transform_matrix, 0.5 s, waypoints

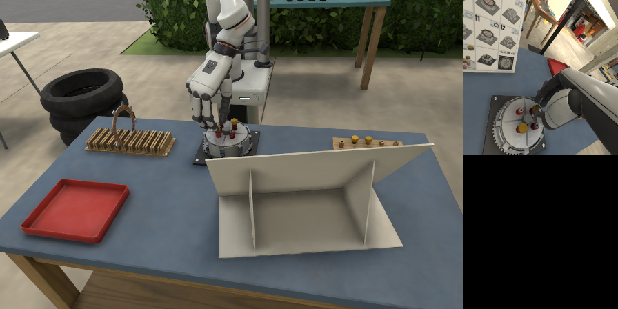R 549 86 118, 0 1 -100, 85 -53 0, 19, tips 22 47 176, 34 87 178, 9 87 177, -14 57 94, -30 55 84. Base. Camera 1304 316 636, -75 -19 -64, -19 98 -7
matrix: 0.527 0.850 0.002 0.549 0.850 -0.527 0.006 0.086 0.006 -0.001 -1.000 0.118; gripper: 0.019; thumb: 0.022 0.047 0.176; index: 0.034 0.087 0.178; middle: 0.009 0.087 0.177; ring: -0.014 0.057 0.094; little: -0.030 0.055 0.084
base: 0.000 0.000 0.000

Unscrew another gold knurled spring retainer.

matrix: 1.000 0.029 0.002 0.552 0.029 -1.000 -0.004 0.086 0.002 0.004 -1.000 0.117; little: -0.031 0.055 0.084
